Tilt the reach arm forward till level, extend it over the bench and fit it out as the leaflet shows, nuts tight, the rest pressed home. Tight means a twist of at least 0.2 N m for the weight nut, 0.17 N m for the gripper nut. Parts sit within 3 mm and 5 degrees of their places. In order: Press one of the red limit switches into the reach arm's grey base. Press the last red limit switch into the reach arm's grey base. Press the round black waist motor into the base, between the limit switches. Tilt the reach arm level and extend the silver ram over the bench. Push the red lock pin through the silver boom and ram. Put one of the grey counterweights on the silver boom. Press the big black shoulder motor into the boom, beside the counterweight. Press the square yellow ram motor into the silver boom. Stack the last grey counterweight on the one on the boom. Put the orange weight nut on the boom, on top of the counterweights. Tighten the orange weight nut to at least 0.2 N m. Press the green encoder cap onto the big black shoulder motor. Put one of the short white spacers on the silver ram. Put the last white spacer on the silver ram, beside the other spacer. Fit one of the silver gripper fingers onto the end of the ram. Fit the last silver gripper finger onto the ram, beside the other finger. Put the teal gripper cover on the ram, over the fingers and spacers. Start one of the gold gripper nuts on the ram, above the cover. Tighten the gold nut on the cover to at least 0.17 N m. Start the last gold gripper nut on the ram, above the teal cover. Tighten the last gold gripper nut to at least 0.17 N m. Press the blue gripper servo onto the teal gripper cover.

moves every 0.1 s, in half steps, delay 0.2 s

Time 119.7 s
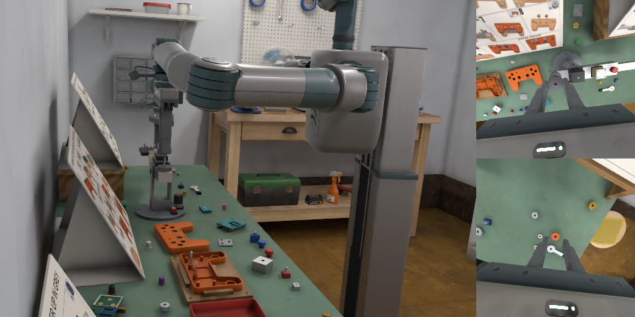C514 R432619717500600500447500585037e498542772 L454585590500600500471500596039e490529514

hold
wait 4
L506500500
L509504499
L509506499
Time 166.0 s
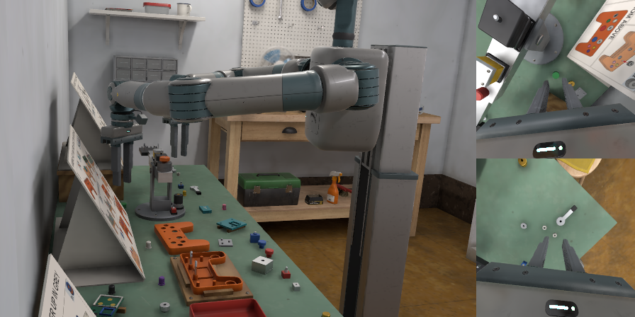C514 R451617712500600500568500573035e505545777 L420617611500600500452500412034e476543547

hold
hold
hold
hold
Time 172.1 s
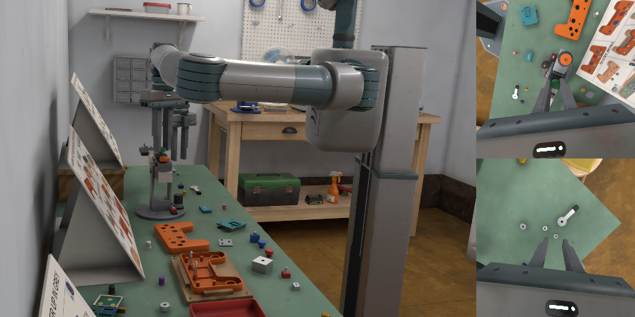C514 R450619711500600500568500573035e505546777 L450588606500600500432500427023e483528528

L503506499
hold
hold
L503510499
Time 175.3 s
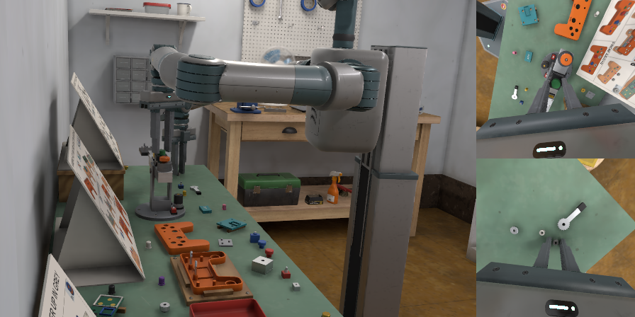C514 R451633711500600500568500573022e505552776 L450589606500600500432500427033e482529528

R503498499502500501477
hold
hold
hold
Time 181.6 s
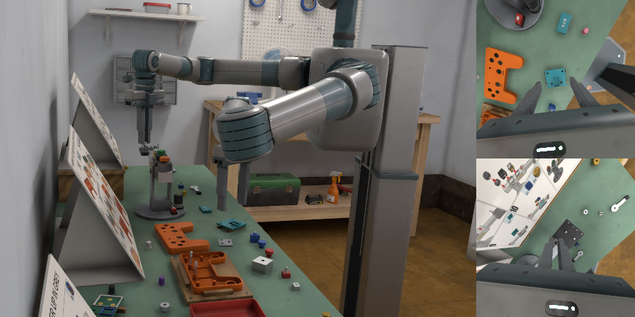C514 R427594659500600501568500573012e471535732 L503619581500600500566500575074e508552496

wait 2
R502506501
R502514501
R502522501
R502526501
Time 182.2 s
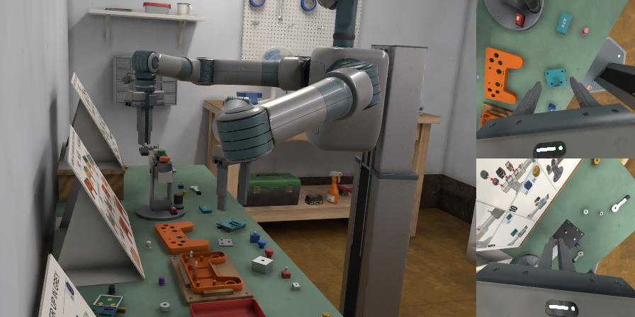C514 R427595659500600500568500573012e471536732 L503619581500600500566500575074e508552496

R502522501
R502516501
R502508501
hold
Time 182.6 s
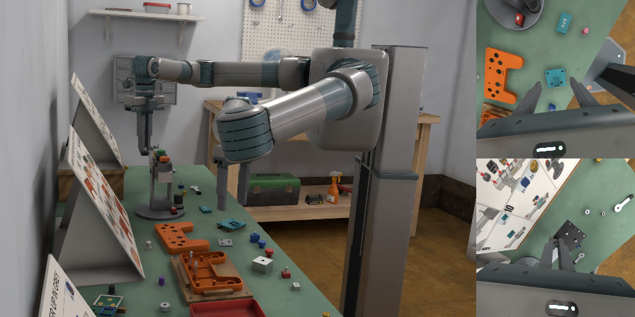C514 R427599659500600501568499573012e471538732 L503619581500600500566500575074e508552496

R502502501
R502498501
hold
hold
R502498501500500500511
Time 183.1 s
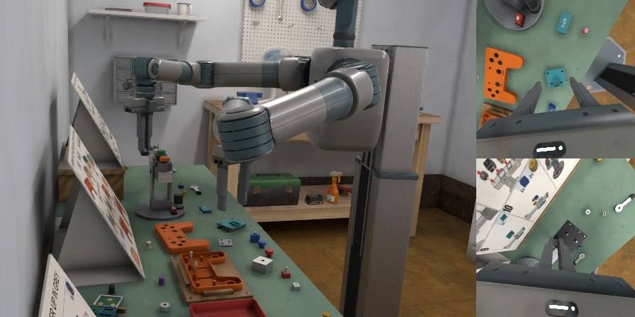C514 R427600659500600500568500573012e471539732 L503619581500600500566500575074e508552496

hold
hold
hold
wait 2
R502468501
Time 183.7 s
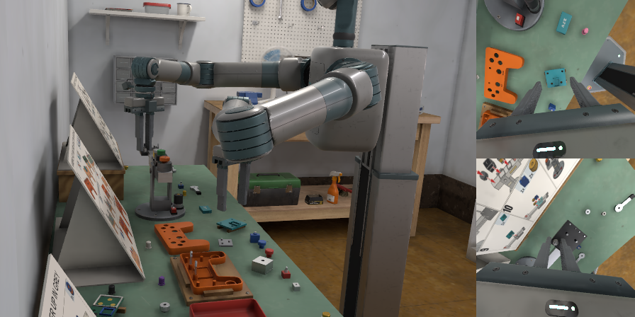C514 R427600659500600501568499573023e471539732 L503619581500600500566500575074e508552496

R504440508500502500500
R514424541500510500500
R525434582500518500500
R533456619500526500500e547478598
R539478640500530500500 Le497494501
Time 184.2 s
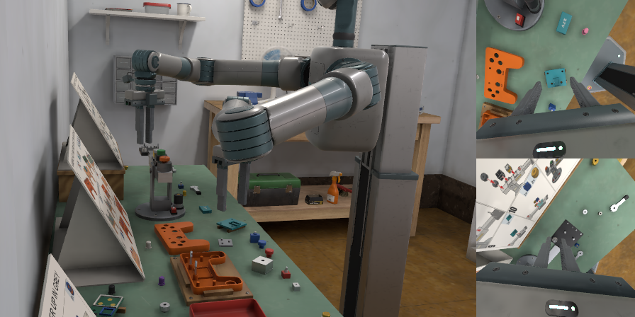C514 R428592661500600501569499572023e471535733 L503619581500600500566500575074e508552496

R542492650500530500500
R542502650500530500500
R541526641501530498500
R537554627501532498500
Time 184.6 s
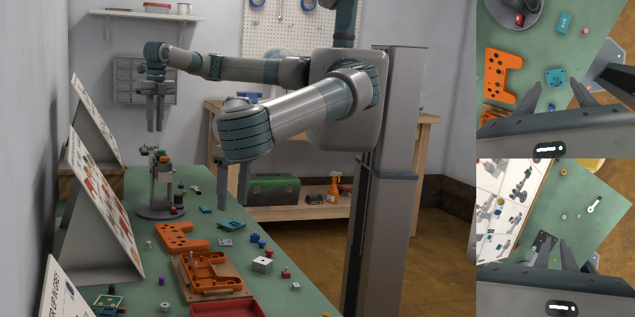C514 R433587683499600500580500560023e481532752 L503619581500600500566500575074e508551496

R529590594501532498500
R519616563500530500500
R511624529500526500500e527552520
R506614513500524500500e511544504
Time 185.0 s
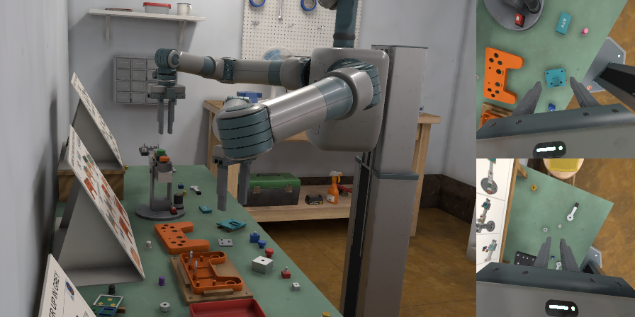C514 R439595704500600500590500544023e494537768 L503619581500600500566500575074e508551496

R503586503500518500500
R502560501
R503532499499506502500
hold
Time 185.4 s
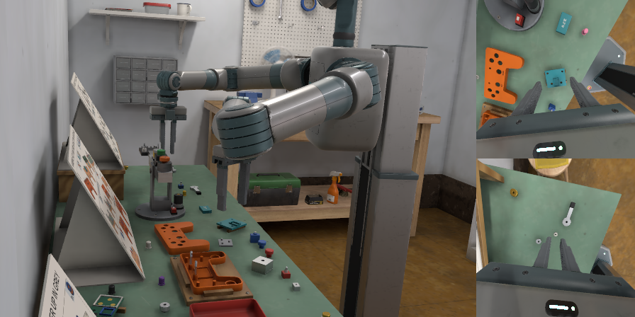C514 R440614708501600500595499531023e498544771 L503619581500600500566500575074e508551496

R503502499
hold
hold
hold
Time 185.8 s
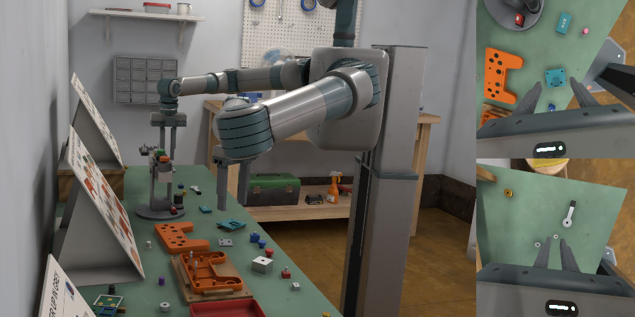C514 R440619708500600500596500529023e498546771 L503619581500600500566500575074e508551496

hold
R501498498
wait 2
R503514499
R504534499
R504556499
R503564499
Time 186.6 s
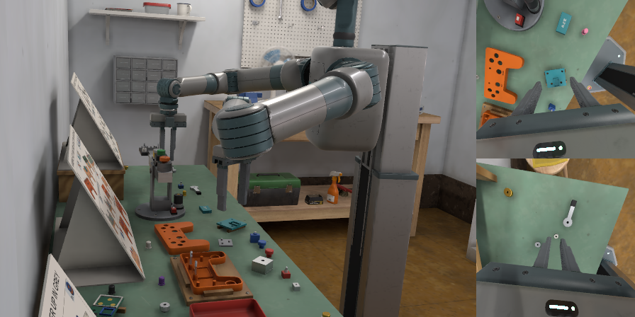C514 R440620708500600500596500529023e498547771 L503619581500600500566500575074e508551496

R503560499
R503546499
R503526499
hold
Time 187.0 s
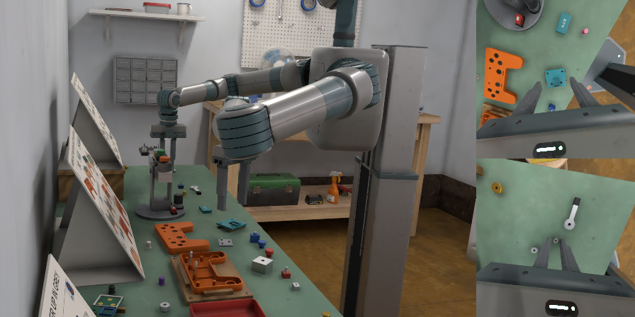C514 R440630708500600500596500529023e498551770 L503619581500600500566500575074e508551496

R503502499
hold
hold
hold
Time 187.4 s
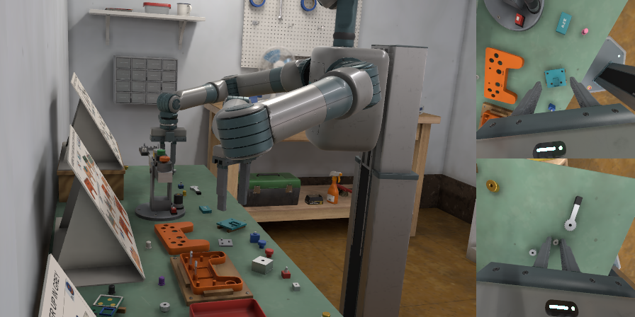C514 R441633708500600500596500529023e499553770 L503619581500600500566500575074e508551496

R502498501502500501477
hold
hold
hold
hold
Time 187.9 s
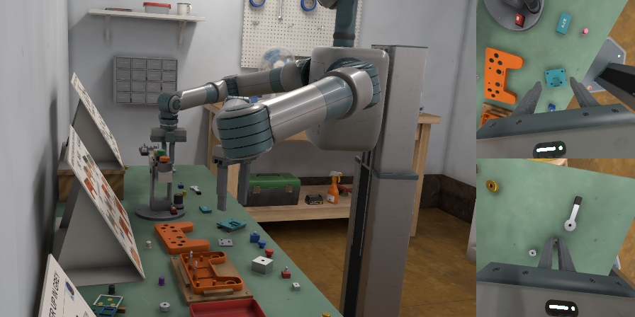C514 R441633708500600500596500529012e499553770 L503619581500600500566500575074e508551496

hold
R501468498
R501436498e493470502
R501396498e494452506
R503372499e492442506
R502356501
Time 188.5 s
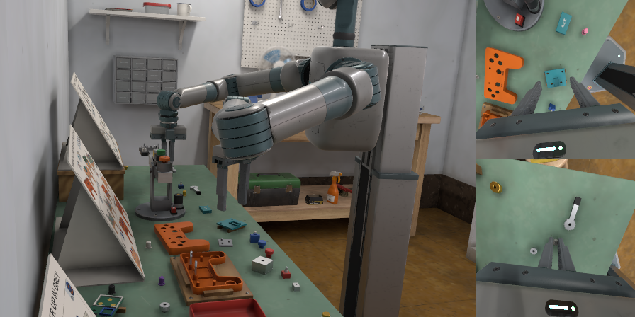C514 R440629708499600500596500529012e498551770 L503619581500600500566500575074e508551496

R503350497
R501354479
R501364454
R499394417
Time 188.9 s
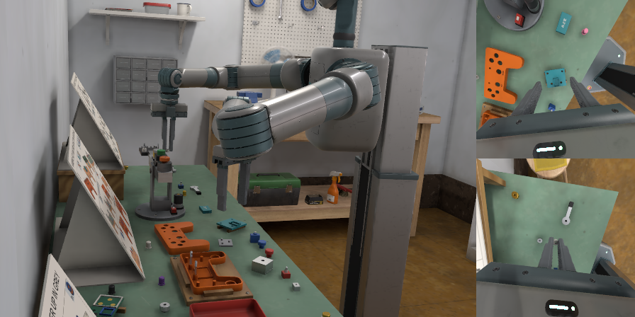C514 R440607708499600500596501529012e498541771 L503619581500600500566500575074e508551496

R496426387e426466420
R495460365e420478405
R494482356e420486394
R495496361
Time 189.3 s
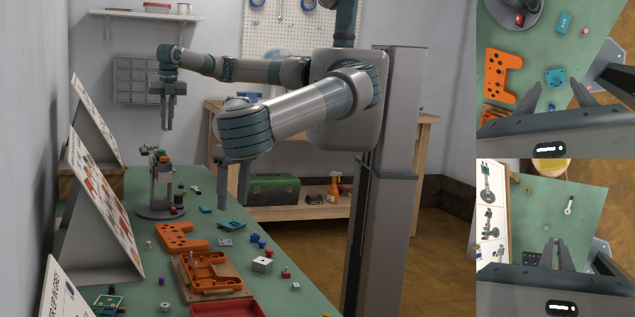C514 R440588697500600500596500529012e490534764 L503619581500600500566500575074e508551496

R497504372
R498512396
R499520417
R500526449
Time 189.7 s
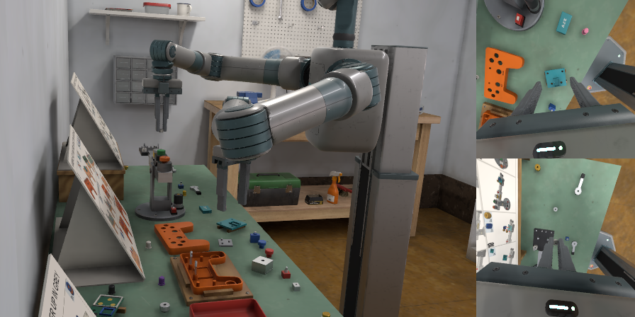C514 R439586673500600501596500529012e478532747 L503619581500600500566500575074e508551496

R500526475
R501518492
hold
hold
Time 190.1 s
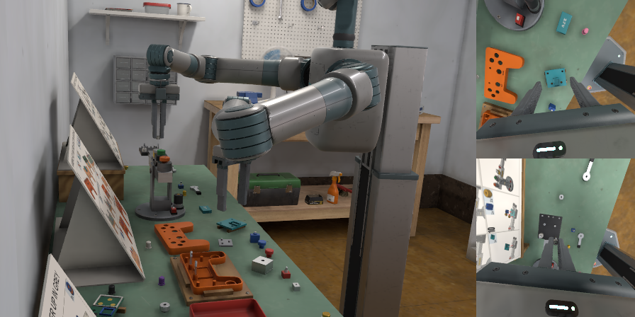C514 R438590662500600501596500529012e473534739 L503619581500600500566500575074e508551496

hold
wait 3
R503500503
hold
hold
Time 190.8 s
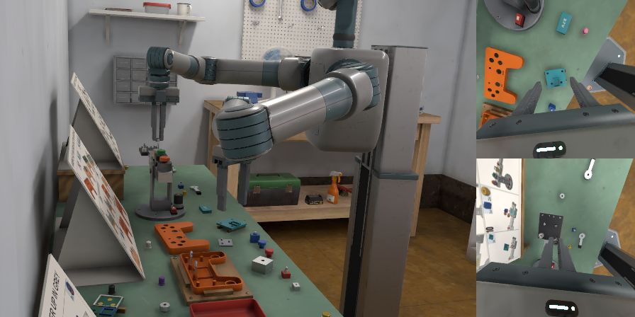C514 R438591662500600500596500529012e473535739 L503619581500600500566500575074e508551496

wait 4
R504500501
R505502504
R505506504
R504506501
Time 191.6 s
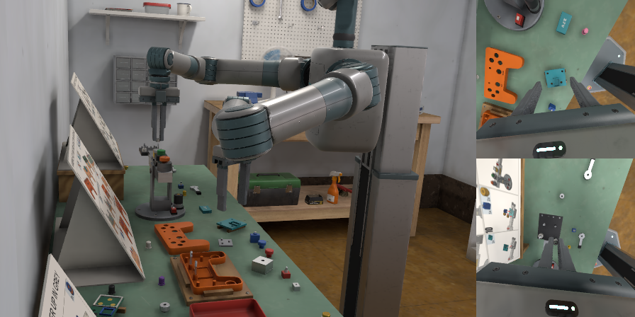C514 R438591662500600500596500529012e474535739 L503619581500600500566500575074e508551496

R502508501
R502508501
R502510501
R502510501
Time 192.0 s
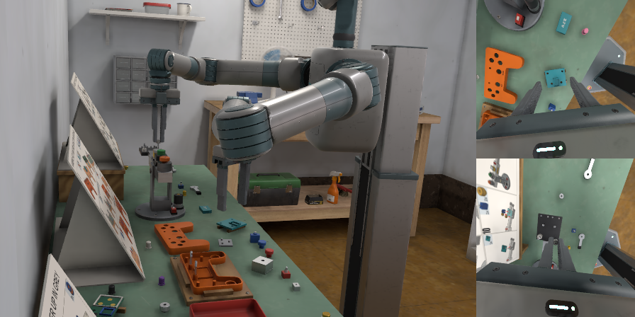C514 R439593663500600500596500529012e474536739 L503619581500600500566500575074e508551496

hold
hold
hold
hold
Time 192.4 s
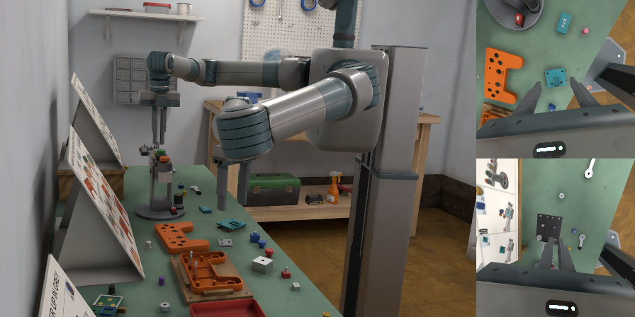C514 R439595663500600500596500529012e474537739 L503619581500600500566500575074e508551496

R502506501
R502516501
R502524501
R502526501
R502522501
R502516501
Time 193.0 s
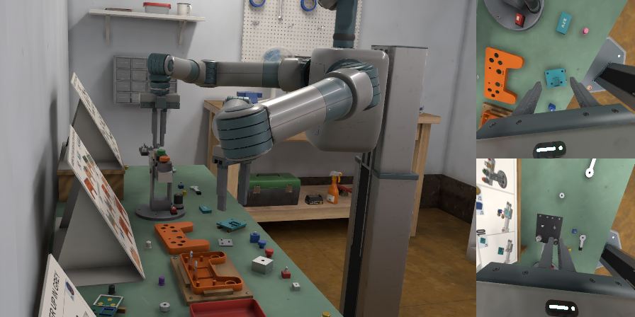C514 R439597663500600501596500529012e474539739 L503619581500600500566500575074e508551496

R502508501
hold
R502502501
R502500501
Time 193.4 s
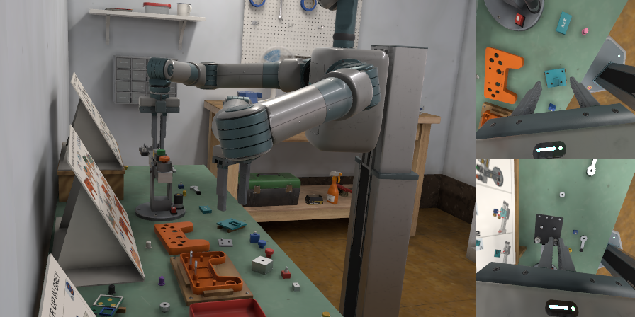C514 R439600663500600500596500529012e474540740 L503619581500600500566500575074e508551496

R502498501
hold
hold
R502498501500500500511
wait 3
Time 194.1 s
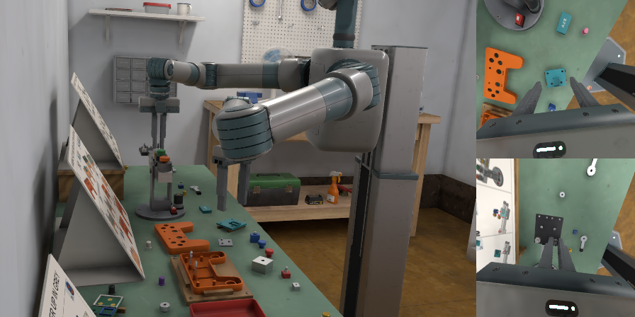C514 R439600663500600500596500529014e474540739 L503619581500600500566500575074e508551496

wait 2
Re498478499
Re497454501
R502498501e496436499
Re497428497 Le500498500
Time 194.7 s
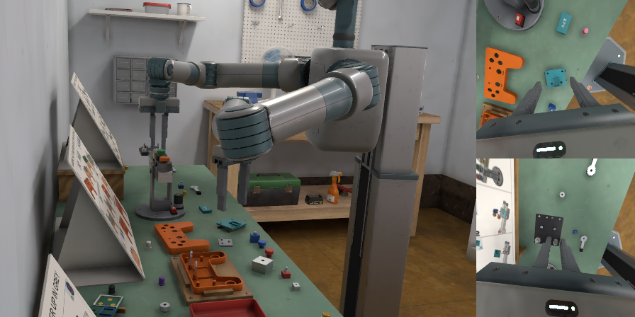C514 R439600663500600501596500529023e474540739 L503619581500600500566500575074e508551496

Re499420496
Re499422491
Re500422487
Re501422484
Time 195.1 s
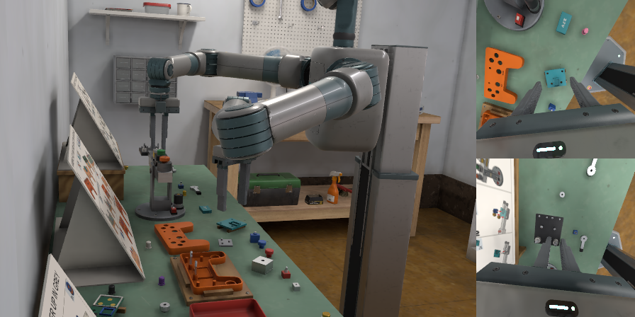C514 R439600663500600501596500529023e474528740 L503619581500600500566500575074e508550496

Re501422477
Re503424473
Re504424470
Re503438472
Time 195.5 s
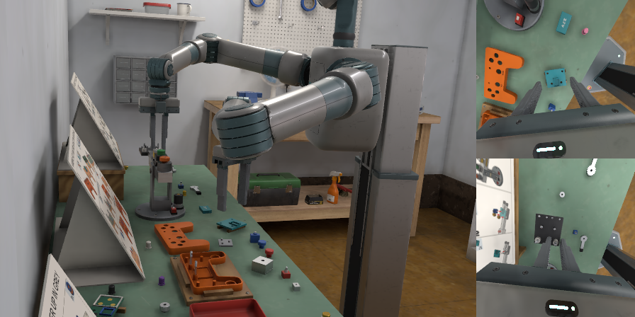C514 R439600663500600501596500529023e474514738 L503619581500600500566500575074e508550496

hold
hold
hold
hold
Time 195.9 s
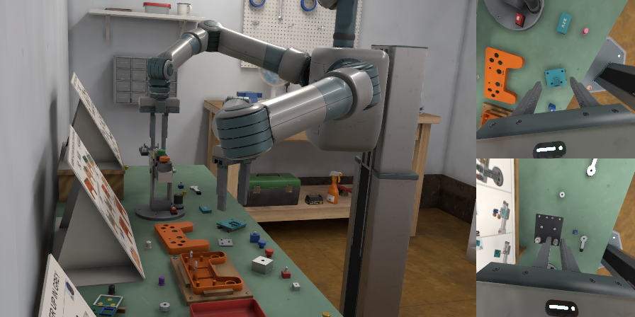C514 R439600663500600501596500529023e475503734 L503619581500600500566500575074e508550496

R502468501
R504444508
R505444542500502500500
R510470584500504500500e535490565
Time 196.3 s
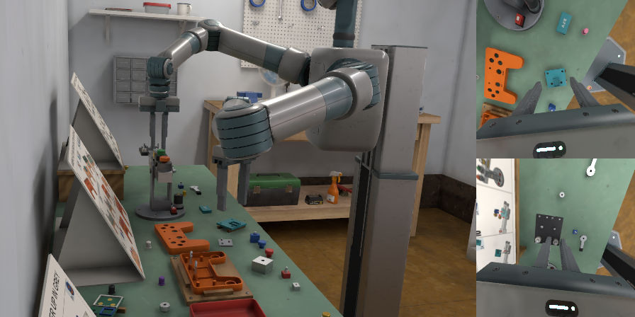C514 R438598663500600500596500529023e475502734 L503619581500600500566500575074e508550496

R508504619500506500500e544506587
R510532637500506500500
R511548641500508500500
R511554641500508500500
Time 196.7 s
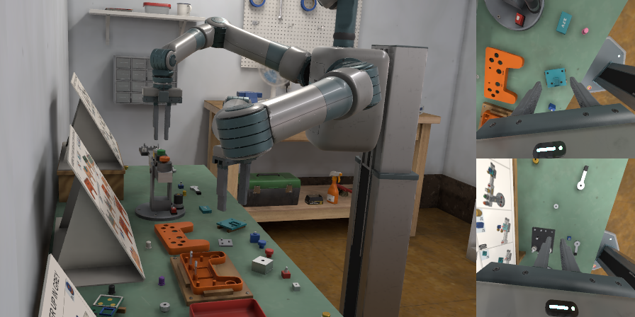C514 R439593676500600500596500526023e481499743 L503619581500600500566500575074e508550496

R511554641500508500500e558542590
R511554641500506500500e561550586
R512556639502506501500e563562583
R511556635502508501500
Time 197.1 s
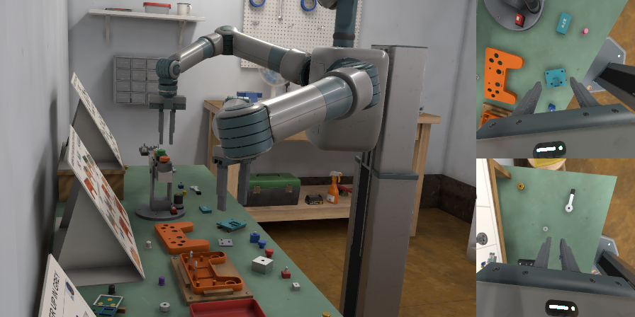C514 R440602700500600500598500522023e491506761 L503619581500600500566500575074e508550496

R510554620
R506552599500506500500
R507546566
R504538537
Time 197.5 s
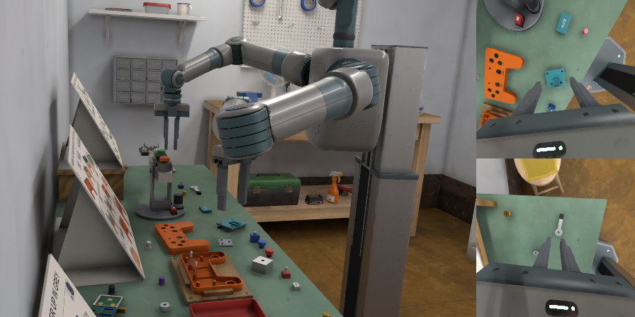C514 R442612722500600500598500518023e502515774 L503619581500600500566500575074e508550496

R503524516
hold
R502502501
hold
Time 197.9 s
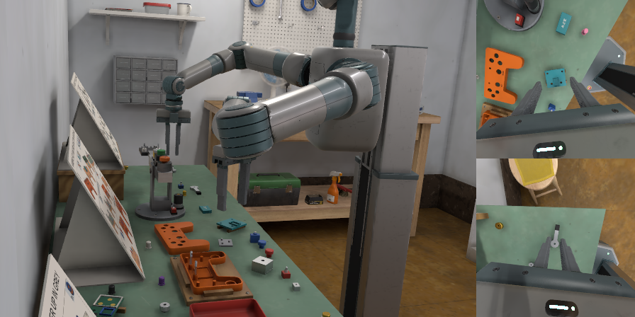C514 R442619729500600499598500517023e505520778 L503619581500600500566500575074e508550496

hold
hold
hold
R501496496
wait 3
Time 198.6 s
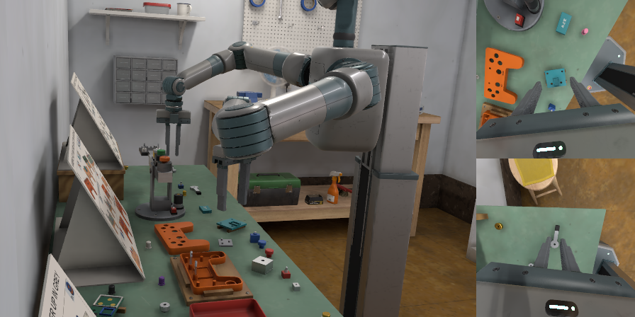C514 R442619729500600500599500517023e505520778 L503619581500600500566500575074e508550496

R503514497
R503532497
R503552497500502500500
R503560499e487538494
R503556499e489536494
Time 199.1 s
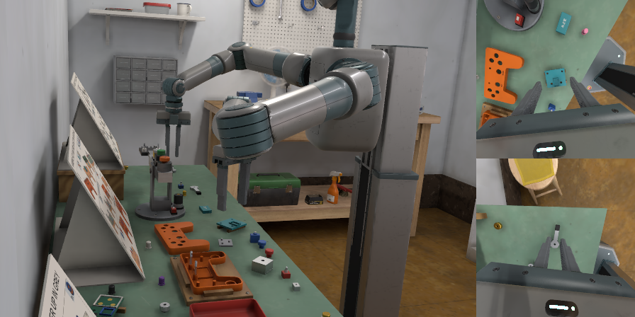C514 R442621729500600500599500517023e505521777 L503619581500600500566500575074e508550496

R503544499e491528495
R503524499e493518496
hold
hold
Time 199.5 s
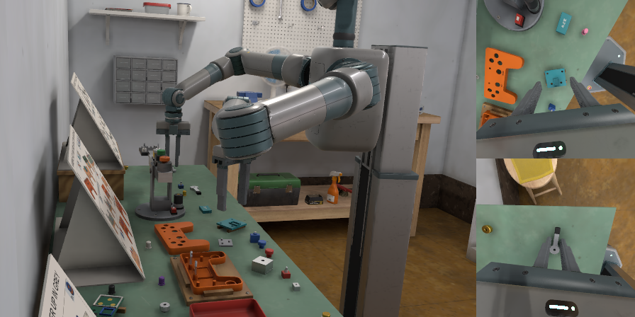C514 R442631729500600500599500516023e503526777 L503619581500600500566500575074e508550496

hold
R503498499502500501477
hold
hold
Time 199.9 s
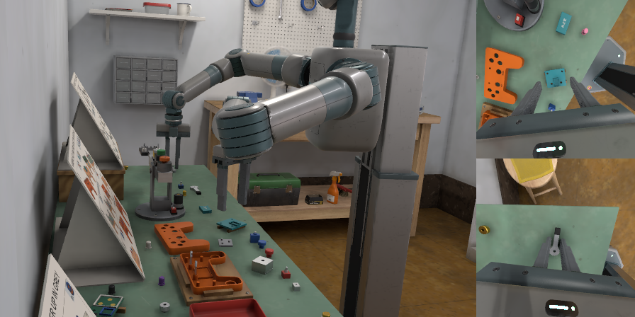C514 R442632729500600500599500516023e503527777 L503619581500600500566500575074e508550496

hold
hold
hold
R501470498500498500500
R500436494
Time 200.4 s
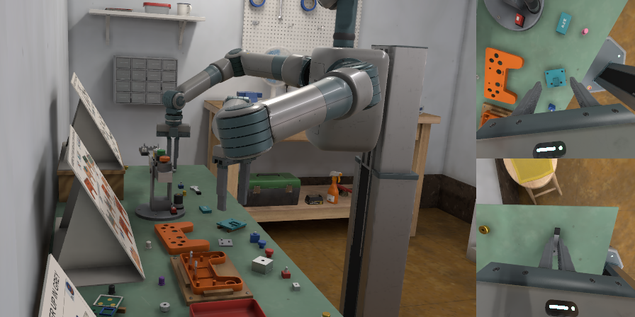C514 R443632728500600500599500516011e503527776 L503619581500600500566500575074e508550496

R494400475500496500500
R486382453500494500500e483450482
R476384422500494500500e462444462
R467398398501492498500
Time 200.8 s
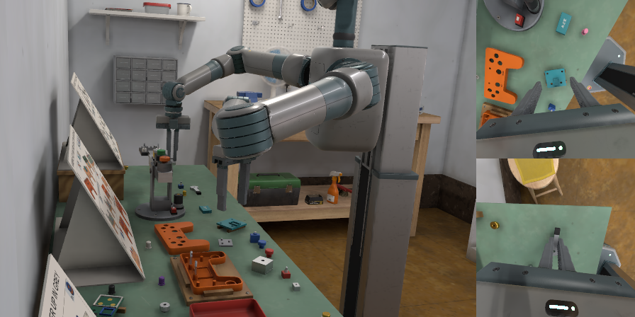C514 R442621727499600500598501518011e504524777 L503619581500600500566500575074e508550496

R462414381501492498500
R459426372500492500500
R459432368500494500500e423462404
R459436368499494502500e427462399
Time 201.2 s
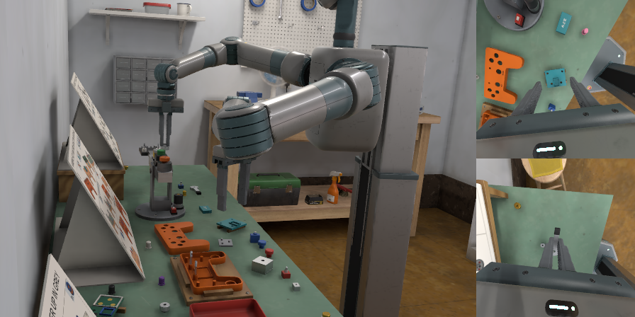C514 R436605710500600500597500522011e496516769 L503619581500600500566500575074e508550496

R460440375499494502500e433466399
R464448382499494502500e442474404
R469462399500494500500e451482414
R475480418
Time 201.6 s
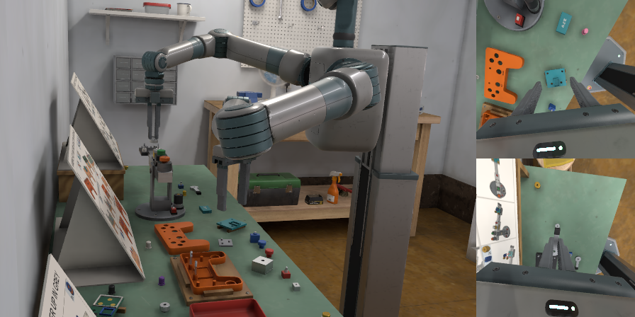C514 R429594688500600501597500526011e484509753 L503619581500600500566500575074e508550496

R485500446
R493516472499498502500
hold
hold
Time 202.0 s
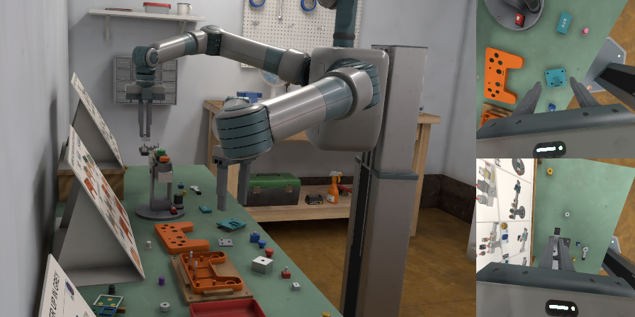C514 R425592675500600501596499528011e477507740 L503619581500600500566500575074e508550496

R504502501
hold
hold
R502498501
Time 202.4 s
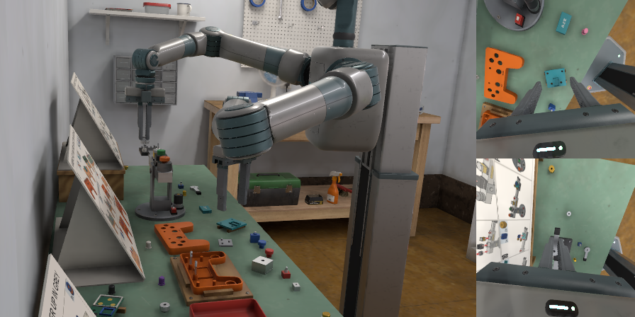C514 R425594674499600501596500528011e477508740 L503619581500600500566500575074e508550496

hold
hold
R501498503
hold
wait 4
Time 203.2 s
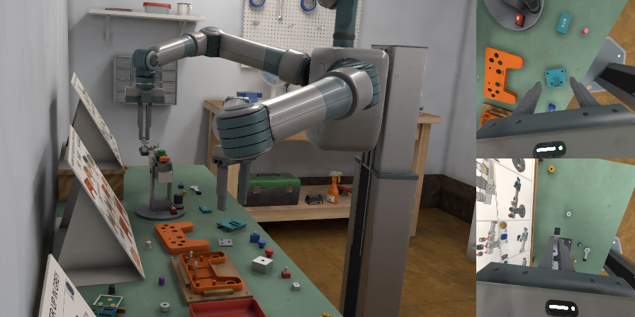C514 R424594675500600501596500528011e477508740 L503619581500600500566500575074e508550496

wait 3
R504500501
R505502504
R505506504
R503506503
R502506501
R502508501
R502510501
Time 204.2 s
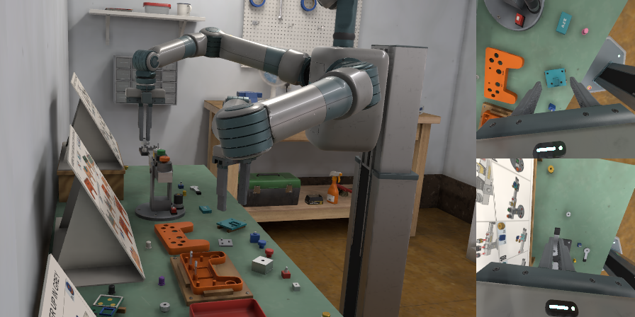C514 R425595675500600501596500528011e477509740 L503619581500600500566500575074e508550496

R502510501
R502508501
hold
hold
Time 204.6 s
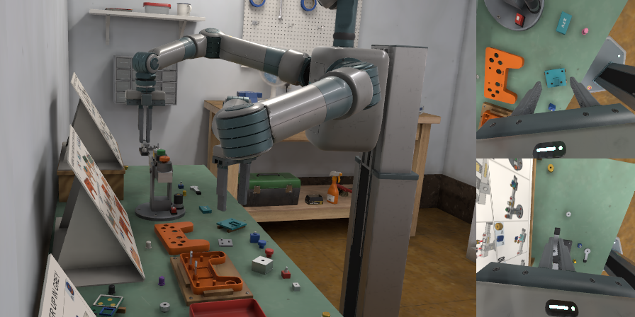C514 R425596675500600500596500529011e476510740 L503619581500600500566500575074e508550496

hold
R502504501
R502508501
R502510501
R502510501
